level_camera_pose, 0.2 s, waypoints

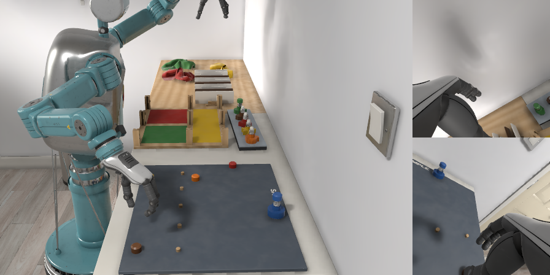R -154 541 820, 3 100 -1, 84 -3 -54, 42, tips 15 18 125, 21 76 126, 4 75 125. L 24 238 1756, 0 100 0, -97 0 -25, 96, tips 15 12 123, 21 -106 124, 4 -106 125. Base. Camera 652, 0 41 91, 100 0 0
R461635455503600499584497446042t500500500i500500500m500500500 L506560689500600500403500475096t500500500i500500500m500500500 B500500500

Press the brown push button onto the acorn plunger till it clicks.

R460640450503600498584496445042
